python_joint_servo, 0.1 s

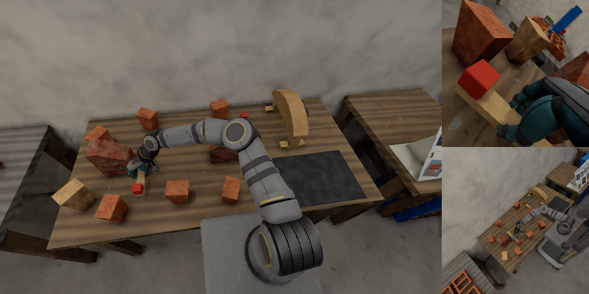R joints -5 79 59 75 -41 32 -37, 412 420 58, -8 2 -100, 1 100 2, 26, tips 13 20 104, 18 58 105, 4 59 105. Torso joints 571. Base. Head -8 55. Camera 12 150 773, 57 -8 -82, -14 -99 0
arm.servo_j([-0.079, 1.376, 1.034, 1.301, -0.710, 0.557, -0.646])
arm.gripper.move(0.026)
arm.move_thumb(0.013, 0.020, 0.104)
arm.move_index(0.018, 0.058, 0.105)
arm.move_middle(0.004, 0.059, 0.105)
torso.move(0.571)
base.move(0.000, 0.000, 0.000)
head.move(-0.141, 0.960)

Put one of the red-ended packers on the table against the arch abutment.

arm.servo_j([-0.096, 1.415, 1.018, 1.272, -0.719, 0.535, -0.664])
arm.gripper.move(0.011)
arm.move_thumb(0.017, 0.052, 0.090)
arm.move_index(0.017, 0.037, 0.097)
arm.move_middle(0.004, 0.045, 0.100)
